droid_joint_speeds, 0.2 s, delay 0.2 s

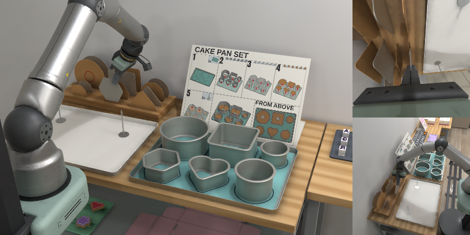R joints 2 50 2 77 35 56 72, 672 107 971, 3 50 -86, -100 7 0, 1. Torso joints 588. Base. Camera -776 -733 1736, 81 33 -49, 36 -93 -3

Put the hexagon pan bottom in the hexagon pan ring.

[-0.07, -0.25, -0.10, -0.07, -0.26, 0.39, 0.08, 1.00, 0.000, 0.000, 0.000, 0.00]
